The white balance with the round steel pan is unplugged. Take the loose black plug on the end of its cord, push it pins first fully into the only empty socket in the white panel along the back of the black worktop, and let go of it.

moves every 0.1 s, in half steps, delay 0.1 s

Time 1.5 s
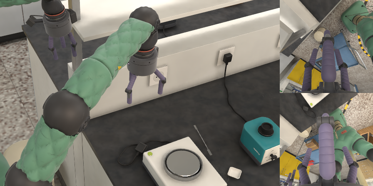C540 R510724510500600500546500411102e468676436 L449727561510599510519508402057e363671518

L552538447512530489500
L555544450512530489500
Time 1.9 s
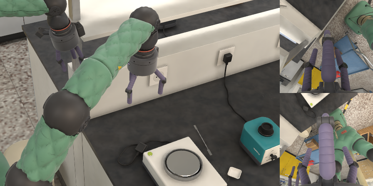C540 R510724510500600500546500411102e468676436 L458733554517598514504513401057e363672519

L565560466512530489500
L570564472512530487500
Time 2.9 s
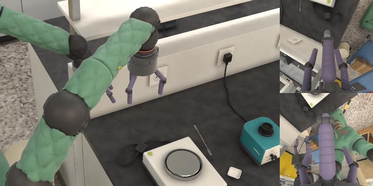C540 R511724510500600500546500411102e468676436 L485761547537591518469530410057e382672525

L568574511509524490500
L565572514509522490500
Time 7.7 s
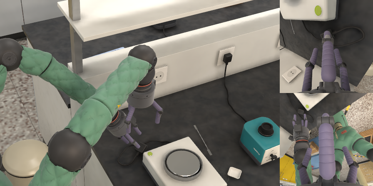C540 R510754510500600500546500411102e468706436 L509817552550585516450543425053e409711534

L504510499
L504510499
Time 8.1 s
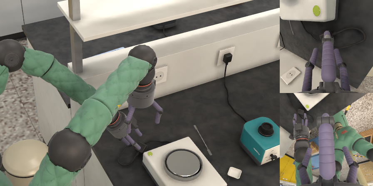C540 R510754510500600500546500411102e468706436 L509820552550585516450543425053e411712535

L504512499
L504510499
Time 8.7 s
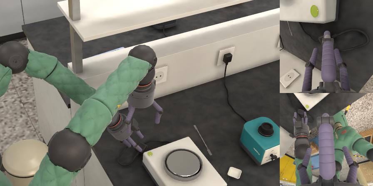C540 R510754510500600500546500411102e468706436 L511823552550585516450543425053e413715536

L506510500
L506510500
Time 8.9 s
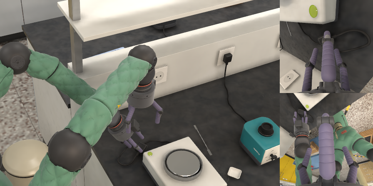C540 R510754510500600500546500411102e468706436 L511824552549586516450543425053e414715536

L506510500
L506512500
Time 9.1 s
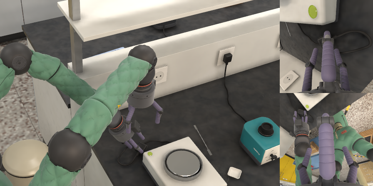C540 R510754510500600500546500411102e468706436 L512825553549586516450543425053e415716536

L506512500
L506512500
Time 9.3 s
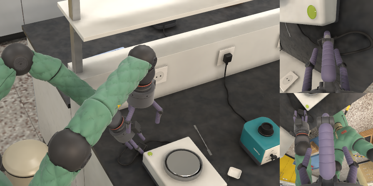C540 R510754510500600500546500411102e468706436 L513826553549586516450543425053e416717536

L506510500500498500500
L506510500
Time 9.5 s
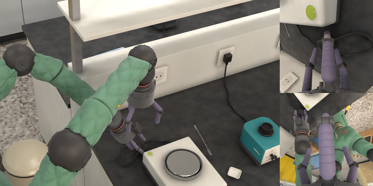C540 R510754510500600500546500411102e468706436 L513827553549586516450543425053e417718536

L506510500
L506510500
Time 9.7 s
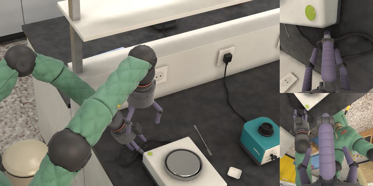C540 R510754510500600500546500411102e468706436 L514828553549586516450543424053e418718537

L504508499
L504506501
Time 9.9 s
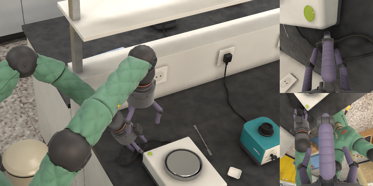C540 R510754510500600500546500411102e468706436 L515830553549586516450542424053e419719537

hold
hold
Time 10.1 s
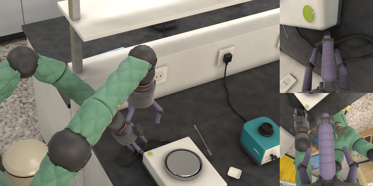C540 R510754510500600500546500411102e468706436 L515830553549586516450542424053e419720537

hold
hold
L499496497500500500481
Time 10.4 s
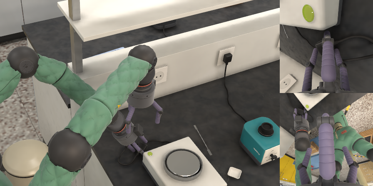C540 R510754510500600500546500411102e468706436 L515830553549586516450543424053e420720537

hold
hold
hold
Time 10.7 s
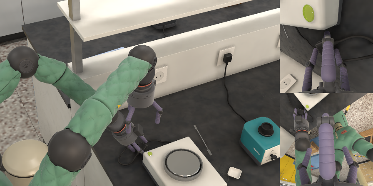C540 R510754510500600500546500411102e468706436 L515830553549586516450542424052e420720537

hold
hold
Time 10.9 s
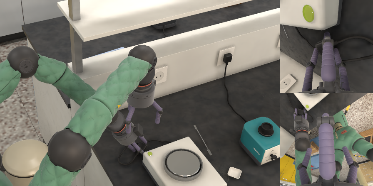C540 R510754510500600500546500411102e468706436 L515830553549586516450542424048e420720537

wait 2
L498492499502500501500
L498484499
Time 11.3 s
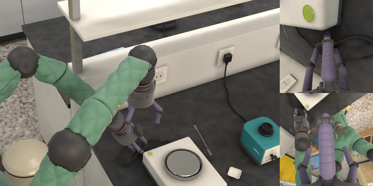C540 R510754510500600500546500411102e468706436 L515830553549586516450542424048e420720537

L497476501504498499500
L497470503504496499500
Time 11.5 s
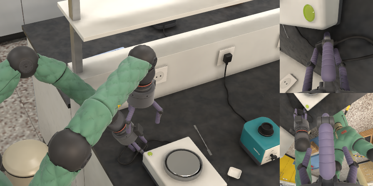C540 R511754510500600500546500411102e468706436 L515830554548586517450543425048e419720537

L496466505506496500500
L494466506506494500500
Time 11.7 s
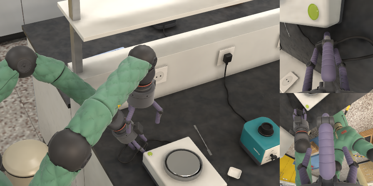C540 R510754510500600500546500411102e468706436 L515827554549585518451544425048e418719536

L493464508509494499500
L494462511511492499500
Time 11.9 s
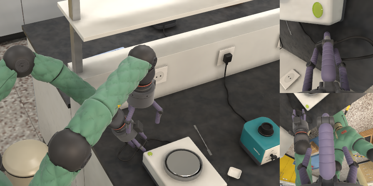C540 R510754510500600500546500411102e468706436 L514825555548585520452545425048e417718536

L495462515513490500500
L498460520513488498500
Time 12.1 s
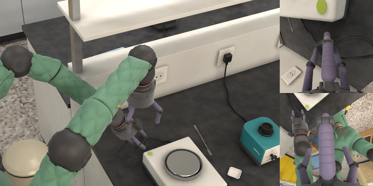C540 R510754510500600500546500411102e468706436 L514822556548584524454547425048e416717534

L499462525515488498500
L499460529517486499500
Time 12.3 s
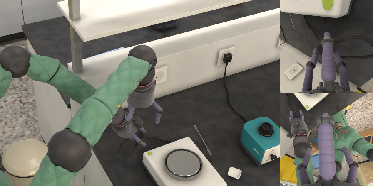C540 R510754510500600500546500411102e468706436 L514819558547583530457551426048e414717533

L498462533519484500500
L499462537521484498500
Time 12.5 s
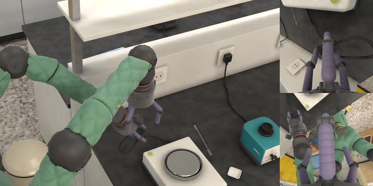C540 R510754510500600500546500411102e468706436 L514817560546582533459553426048e414717532

L501462542523482499500
L503464545524482497500
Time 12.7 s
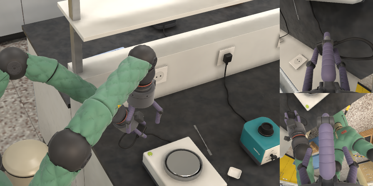C540 R511754510500600500546500411102e468706436 L514815563545580540462558427047e413717531

L507466550526480498500
L508468553528478498500
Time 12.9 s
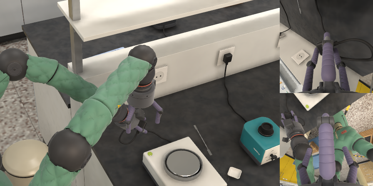C540 R511754510500600500546500411102e468706436 L514812566543577547466562429045e414718531

L510470556528478498500
L511470558530476499500
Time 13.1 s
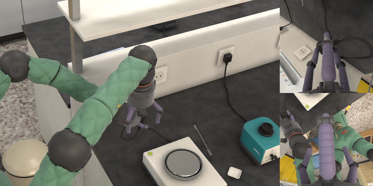C540 R511754510500600500546500411102e468706436 L515810571541573555470567432045e415719530

L514472561530476497500
L517476564532474498500
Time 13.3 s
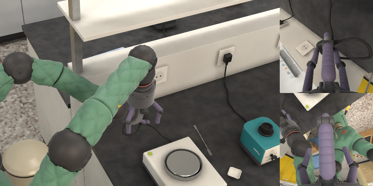C540 R511754510500600500546500411102e468706436 L517808575537569562475572436045e417720530

L520478569534474498500
L519480571534474498500
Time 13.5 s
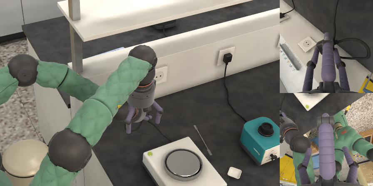C540 R511754510500600500546500411102e468705436 L518807580534563570479577440045e421722530

L521482572534474498500
L523484572536472499500
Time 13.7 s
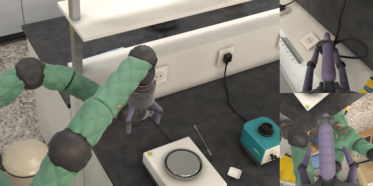C540 R511754510500600500546500411102e468705436 L520806586529557577483582445045e425726531

L529488568534472498500
L533494563534474498500
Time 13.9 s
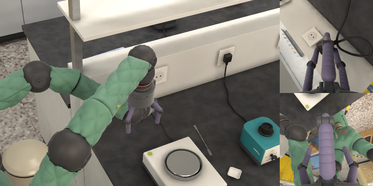C540 R510754510500600500546500411102e468705436 L522805593521548585489588454045e433731532

L534494557534476498500
L533494554532476498500
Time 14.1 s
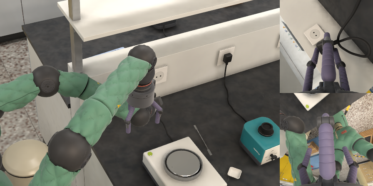C540 R510754510500600500546500411102e468705436 L525805597517542589491591459045e436734532

L534494553532476498500
L534496551530476499500
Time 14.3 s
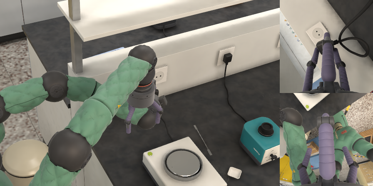C540 R511754510500600500546500411102e468705436 L528804601511534593494594466045e442739533

L535498549530478499500
L534498544528478498500
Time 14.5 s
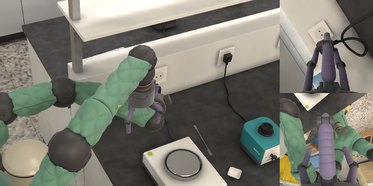C540 R511754510500600500546500411102e468705435 L530804606505527596496596473045e448746534

L534498540528480498500
L532498537526482498500
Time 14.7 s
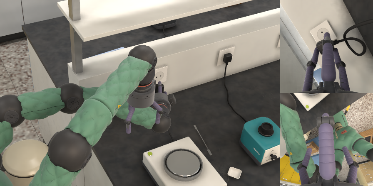C540 R511754510500600500546500411102e468705435 L534804610498518598498598482045e456756534

L530498532523484499500
L526498529521484498500
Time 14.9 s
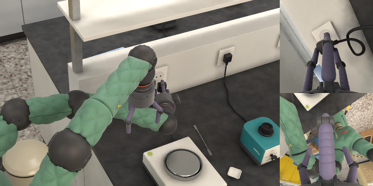C540 R511754510500600500546500411102e468705435 L536805612494513599499599487045e459760534

L526498525519486500500
L521496519517488499500
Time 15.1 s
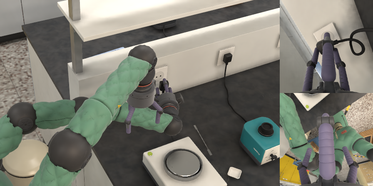C540 R511754510500600500546500411102e468705435 L538805615490508599500600492045e463766534

L513496511
hold
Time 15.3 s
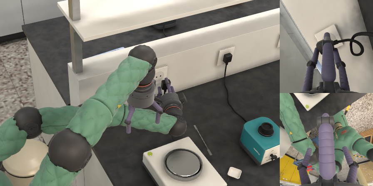C540 R511754510500600500546500411102e468705435 L540805617486504599500600496045e467773533

L500496500504500499500
L498496499
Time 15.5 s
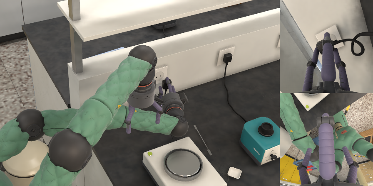C540 R511754510500600500546500411102e468705435 L541805617486502599500600498045e468776533

hold
hold
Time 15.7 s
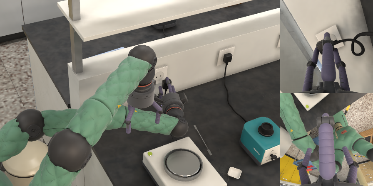C540 R510754510500600500546500411102e468705435 L541805617486502599500600498045e468777533

L495498503500498500500
L492498506500496500500
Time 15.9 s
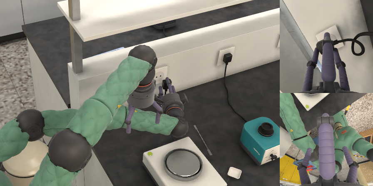C540 R511754510500600500546500411102e468705435 L541805617486502599500600498045e468777533

L488502511500492500500
L487502515501490498500
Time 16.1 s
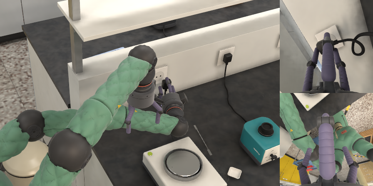C540 R511754510500600500546500411102e468705435 L541805618485502599500600498045e468777533

L486504517499490497500
L484502518498488499500
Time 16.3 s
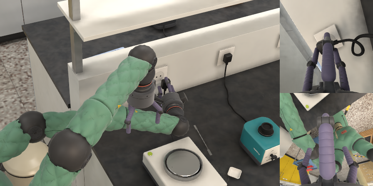C540 R511754510500600500546500411102e468705435 L540806619482503598500600497045e469779533

L484500518498488499500
L484500516500488500500
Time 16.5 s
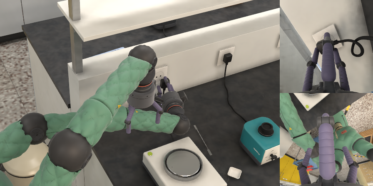C540 R511754510500600500546500411102e468705435 L539806620479504598501600496045e470781533

L488498513
L491496510501494498500
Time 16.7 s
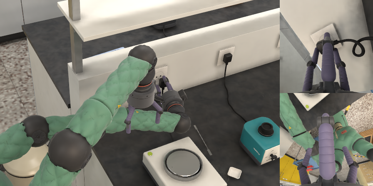C540 R511754510500600500546500411102e468705435 L538807622476504597501600496045e471784534

L492494506501496498500
hold
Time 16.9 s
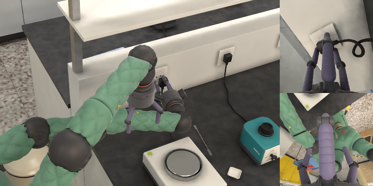C540 R511754510500600500546500411102e468705435 L538807623474504596502600496045e472786534

hold
hold
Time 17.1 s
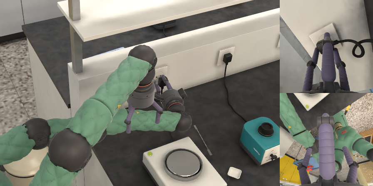C540 R511754510500600500546500411102e468705435 L538807623474505596502600496045e472787534

hold
L496494499502500501500
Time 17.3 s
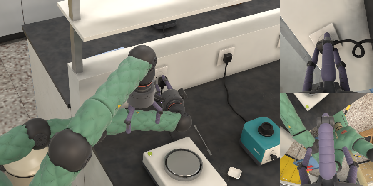C540 R511754510500600500546500411102e468705435 L537807623474505596502600496045e472787534

L494494498504500501500
L494492500
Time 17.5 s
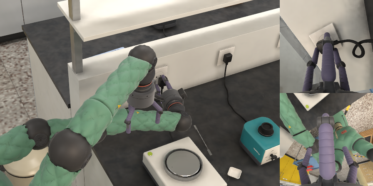C540 R511754510500600500546500411102e468705435 L538807623474504596502600496045e472787534

L494494500504500501500
L493494502
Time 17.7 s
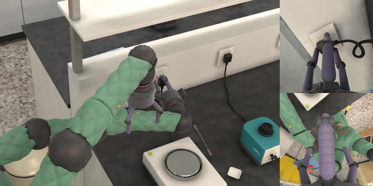C540 R511754510500600500546500411102e468705435 L537806623474504596501600497045e472787534

L495496503
L494496505
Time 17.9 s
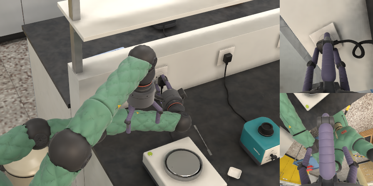C540 R511754510500600500546500411102e468705435 L537806623474503596501600497045e472787534

L494494505
L492494504
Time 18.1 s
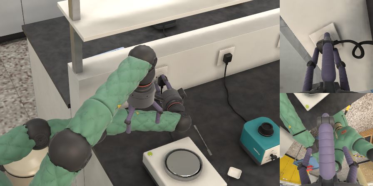C540 R511754510500600500546500411102e468705435 L537806624473503596501600497045e472787534

L492494504
L492496504
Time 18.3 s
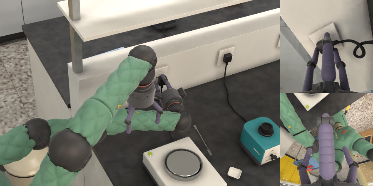C540 R511754510500600500546500411102e468705435 L537806624474503596501600497045e471787534

L492496504
L492496506
L491496508
